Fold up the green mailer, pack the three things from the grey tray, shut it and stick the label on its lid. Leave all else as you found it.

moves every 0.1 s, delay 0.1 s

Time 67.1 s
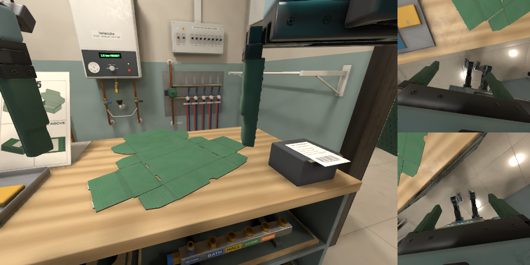C520 R527517285500600500599500484110e588499257 L444520291500600500599500484110e387488245 E509520

hold
R500499500 L500499500
R500495499e500495499 L500495499e501494497
R500490499e500490497 L500491499e502488495
R500487499e499486497 L500487499e502483494
R500484499e499484497 L500484499e502480495
R500480499e499480496 L500480500e502477495
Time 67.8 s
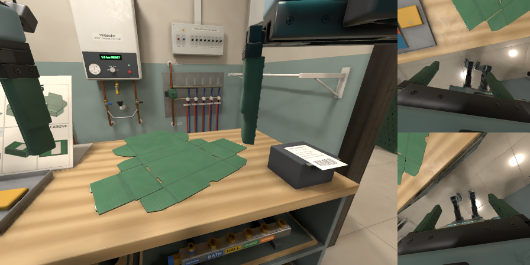C520 R527517286500600500599500484110e588498257 L444521292500600500599500484110e388486244 E509520

R500477500501500500500e498478495 L500477500e503476495
R500475500e496477495 L500474500501500500500e504476494
R500476500e496478496 L500476500e504477495
R499479500e497479496 L500479500e502478496
R500480501e498480496 L500480500e502478497
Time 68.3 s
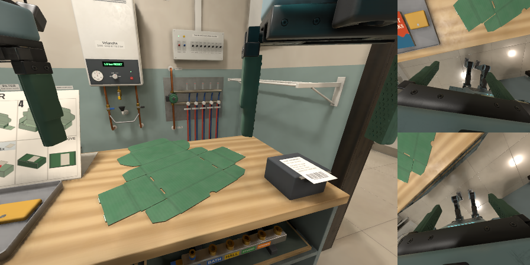C520 R528516290500600501599500484110e587499259 L445520296500600501599500484110e390486246 E509520

R500481501e498480497 L500481500e502479497
R500480500e498480496 L500480500e502479497
R500480500e498480496 L500480500e502479497
R500480500e498480496 L500480500e502480498
R500480500e498480496 L500480500e502480498
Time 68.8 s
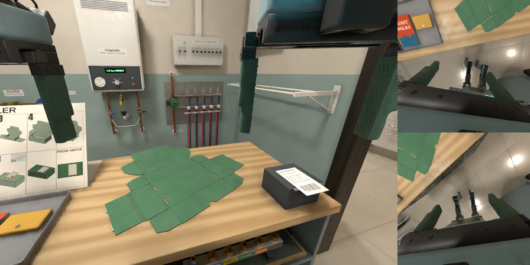C520 R528516293500600501599500484110e586498259 L445520299500600501599500484110e392485247 E509520

R500481500e498480497 L500480500e502480498
R500480500e498480497 L500480500e502480498
R500479500e498479496 L500479500e502479497
R500480500e498480497 L500481500e502479497
R500479500e498479497 L500479500e502479498
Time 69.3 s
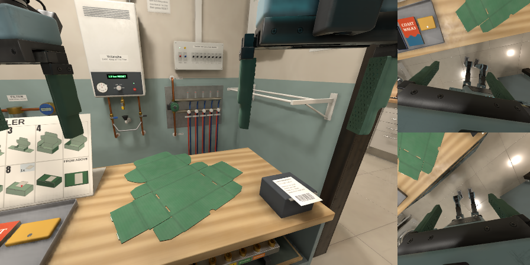C520 R528516296500600501599500484110e586498260 L446520302500600501599500484110e394485249 E509520

R500479500e498479497 L500479500e502479498
R500479499e498479496 L500479500e502479497
R500479499e498479496 L500480500e502479497
R500478500e498479497 L500478500e502478497
R500479500e498479497 L500478500e502477497
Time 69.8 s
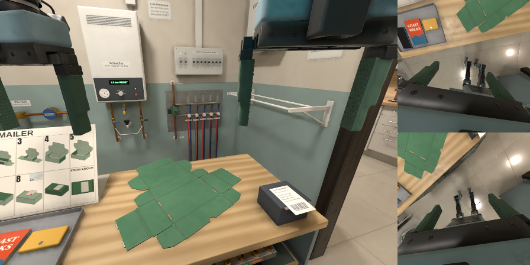C520 R529516299500600501599500484110e585498262 L446520305500600501599500484110e395485251 E509520

R500479500e498478496 L500479500e501477496
R500480500e498479496 L500480499501500500500e501477496
R500478499501500500500e498479496 L500479499e501477496
R500478499e498479496 L500478499e502476496
R500478499e497478495 L500478500e503475496
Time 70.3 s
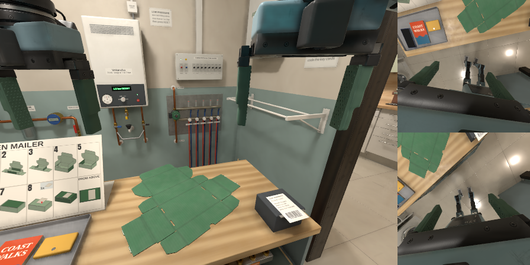C520 R530518304500600502599500484110e585500265 L447521310500600502599500484110e397485254 E509520

R500480500e497479495 L500480500e503476496
R500480501e496479495 L500480500e502477497
R500482501e496480494 L500481501e501478499
R500485501e497480492 L500485501e500480500
R500491502499500500500e497485494 L500491502499500500500e500485501
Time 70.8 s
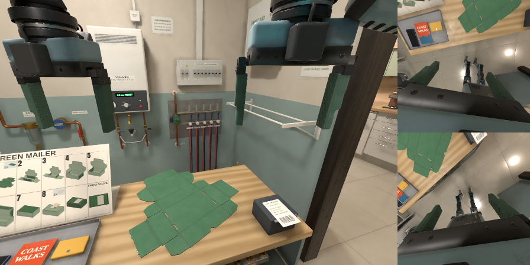C520 R531522314500600502599500484110e585504272 L449525320500600502599500484110e400489263 E509520

R500496502e497492497 L500496503e501492503
R500500503499500500500 L500500503499500500500
R501501502 L500501501
hold
hold
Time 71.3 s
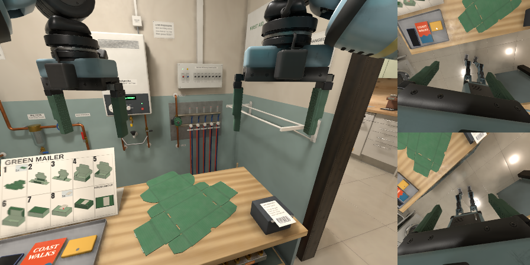C520 R532525318500600500599500484110e584506274 L449529325500600500599500485110e401490267 E509520

hold
hold
E509512
E529537
E551564
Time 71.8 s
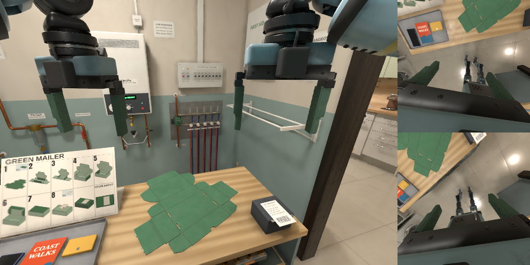C523 R536524317500600500598500481110e586505271 L453527326500600500598500481110e402489271 E511523

E562578
L500499500 E555570
hold
hold
hold
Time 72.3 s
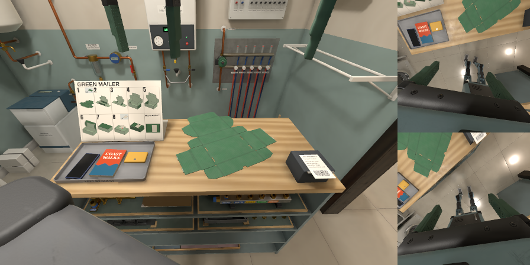C541 R556517307500600500591500458110e594498251 L478520336500600500591500458110e415482294 E525540

hold
hold
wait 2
B501499502
B505496509
B513490522
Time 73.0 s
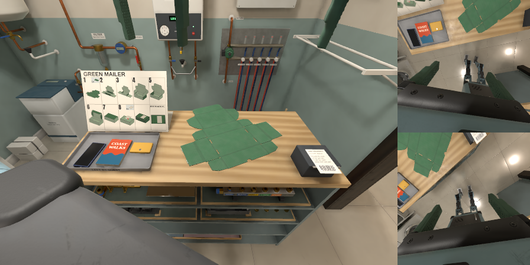C541 R557516307500600500590500457110e595498251 L479520337500600500590500457110e416482295 E526541

B521484536
B529478548
B535474558
B539472566
B542470571
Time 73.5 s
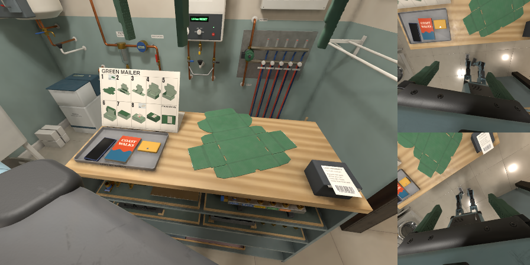C541 R557516307500600500590500457110e594498250 L479520337500600500590500457110e416482295 E526541

B544469573
B543470572
B541471569
B537473563
B532477554
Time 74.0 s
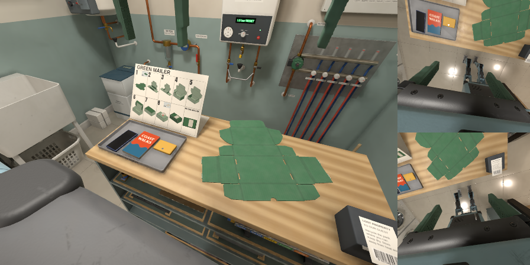C541 R556516307500600500590500457110e594498250 L479520336500600500590500457110e415482295 E526541

B525482543
B518487530
B510492517
hold
hold
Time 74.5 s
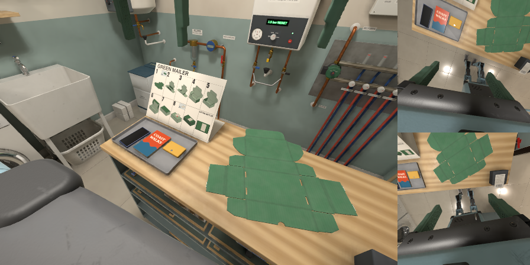C541 R556516307500600500590500457110e594498250 L479520336500600500590500457110e415482295 E526541

hold
hold
hold
hold
R500500500
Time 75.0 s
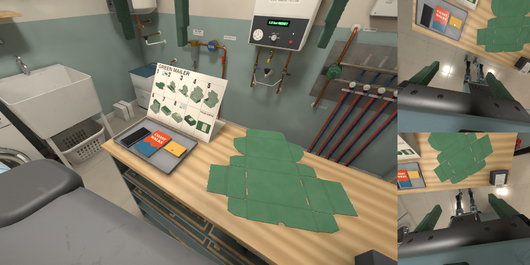C541 R557516307500600500590500457110e594498250 L479520337500600500590500457110e416482295 E526541

hold
hold
hold
E494503
E472511
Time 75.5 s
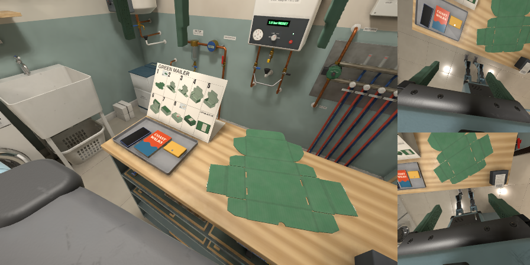C542 R556516307500600500590500457110e594498251 L479520336500600500591500458110e416482295 E525541

E444521
E426527
E429526
E453517
hold
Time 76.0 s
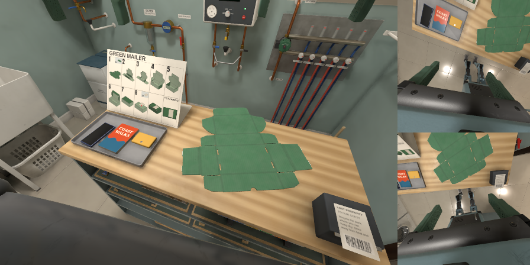C548 R531514321500600500599500485110e584495278 L448518327500600500599500486110e400480269 E509548

hold
hold
hold
hold
hold
R489525521500508521500 L505524503500510500460e487516516
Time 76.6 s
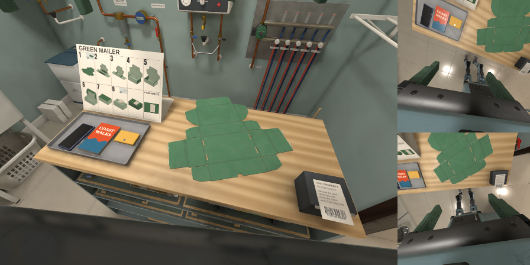C549 R526514323500600500600500491110e581495282 L444517324500600500600500491110e398479264 E506549

R478549542500517541500 L509548507500519500460e479531530
R484561549496523548500 L513561513499522500460e481537534
R492557543492526546500 L516559512500523500460e490530528
R499549536489529545500 L515559508500524500460e496524524
R504541532487531543500 L513559506500524500460
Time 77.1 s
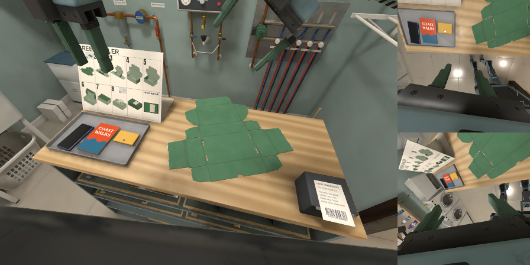C549 R519542344430571509559564450110e608528286 L450547328499600500588500452043e391495279 E506549

R515532534486533542500 L513559507500524499460
R527527536485533540500 L513560509500523499472
R538521538485534538500 L513560510500523500500
R547519540485536537500e516525483 L514560510500524500500e507534528
R557516542485538535500e518520475 L515559510501523499500e507538528
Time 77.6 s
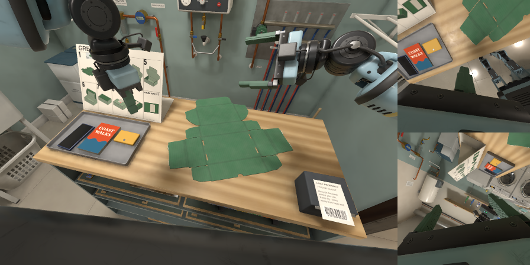C549 R538556367418514556458551425110e624555274 L459584334500600499554500416000e395509293 E506549

R565515545485540532500 L513560510501523499500e512533524
R571518544486540531500 L512560510500523500500e515531522
R578519542486541529500 L510560510500523500500
R584526534485541527500 L507561508500516500500
R590530525485541525500 L504560506501508500500e509540514
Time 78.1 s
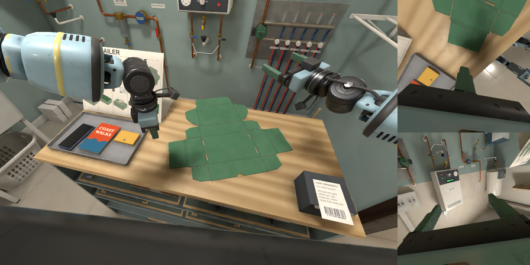C549 R574566387468502595405499468110e629552269 L464614339500600499520499402000e403527305 E506549

R590538515482542524500 L502545503501503500500e502536508
R584542508480542524460 L500525500e499522503
R570544499478540523460 L500510500
R556549491475537522460
R540548483473535523460e486502516
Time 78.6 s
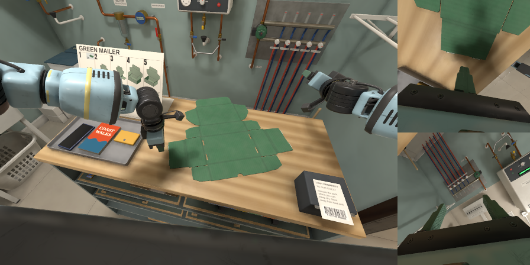C549 R616589390532540586420462547072e626547273 L465627339500600500518500402000e404538307 E506549

R523549474470532525460e485509516
R501548467467528528460e482511518
R479542463465524531460
R456536460463518533472
R437530459463512536500
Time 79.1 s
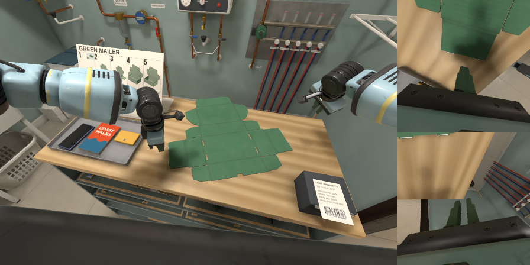C549 R613613372524594525474481595000e616552283 L465627339500600500518500402000e404538307 E506549

R445528469472506528500
R473531486487502513500
R493529496
R499522499
R500512499
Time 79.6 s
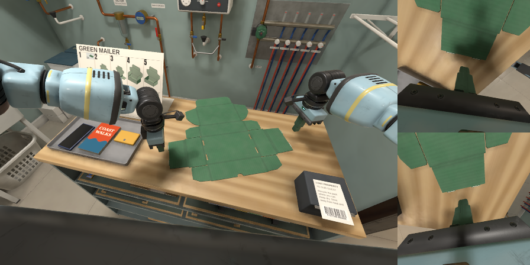C549 R599627363500600499482501598000e607560288 L465627339500600500518500402000e404538307 E506549

R500505500
hold
hold
L498496499
L490478493
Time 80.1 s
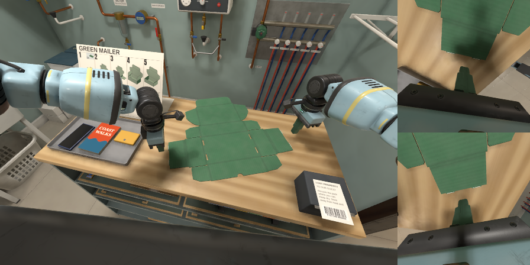C549 R599629363500600500482500598000e607561288 L464627339500600500518500402000e403537307 E506549

L480460485
L467462474
R499500499 L456475466e455480466
L450482463e452486459
L451484461
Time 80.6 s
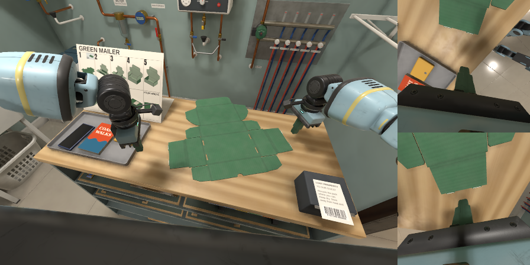C549 R599629363500600500482500598000e608561288 L445610325500600501518501402000e382526291 E506549

L452486461
L452487462
L451486462
L453486464
L468491475
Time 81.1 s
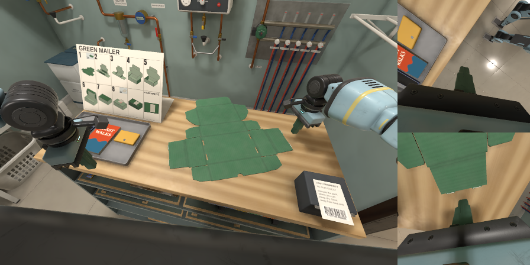C549 R599629363500600500482500598000e608561288 L418602303501600501518501402000e359536258 E506549

L487497490
hold
hold
hold
hold
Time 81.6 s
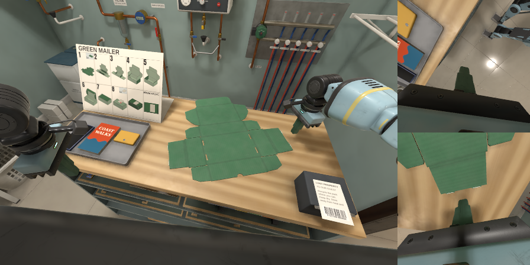C549 R599629363500600500482500598000e608561288 L417601302500600500518500402000e357539254 E506549

L499500500
L498500501500499500500
L496501501500498499500
L494501501500497499500
L493501502500496499500
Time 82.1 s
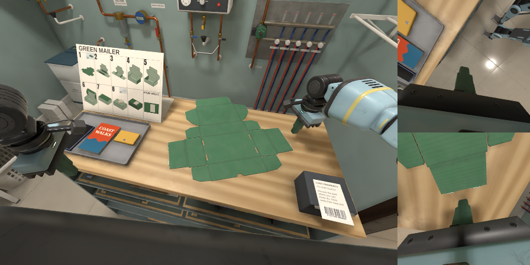C549 R599629363500600500482500598000e608561288 L415602302501600500521500402000e356541252 E506549

L492502502500495499500
L491503502501494499500
L491503503501494499500
L491504503500494498500
L491505503499493498500
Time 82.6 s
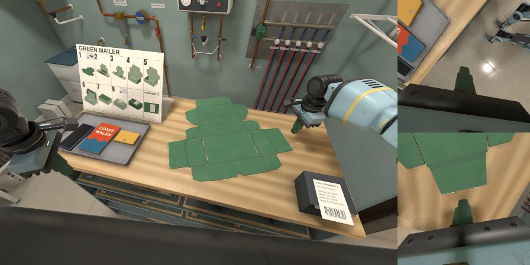C549 R599629363500600500482500598000e608561288 L410604304504600500532499405000e355545248 E506549

L492506503500493498500
L493507503500493497500e499514490
Re501498500 L493508503499492496500e499519492
L495509503499493496500e501521494
L498511505499492495500e501521495
